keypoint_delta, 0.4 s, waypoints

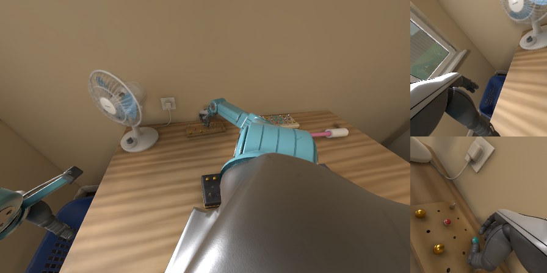R -5 542 730, -3 100 5, -52 -6 85, 13, tips 17 27 106, 17 67 108, 7 43 74. L -335 338 99, 0 100 0, 93 0 -38, 96, tips 15 12 123, 21 -106 124, 4 -106 125. Base. Head -68 42. Camera 563, 0 67 75, 100 0 0

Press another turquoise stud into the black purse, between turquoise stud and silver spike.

R501511499502500497497500504t500500500i500499500m500500499 L500500500500499500500500500 B500500500 E501500
